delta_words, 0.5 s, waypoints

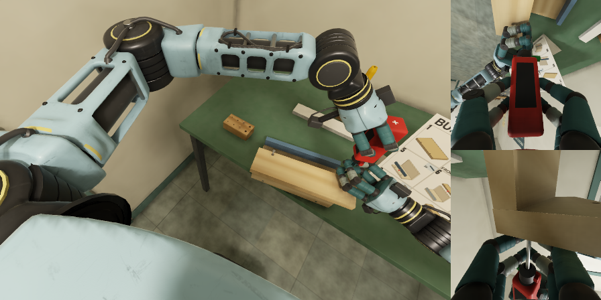R 312 454 250, -67 -3 74, -74 -1 -67, 0, tips 18 0 125, 19 6 130, -19 5 130, -19 0 127. L 316 331 248, 70 70 -15, 19 2 98, 35, tips 18 24 129, 19 -27 130, -19 -28 130, -19 23 130. Base. Head 27 56. Camera 677, 0 83 55, 100 0 0

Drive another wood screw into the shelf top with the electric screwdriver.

R right 7 down 1 near 2 ccw 22 tipright 1t500523482i500457456m500457455r500537462 L right 1 down 11 away 3 tipaway 1 ccw 1 tipleft 1 close 15t500462480i500552464m500553464r500450463 B500500500
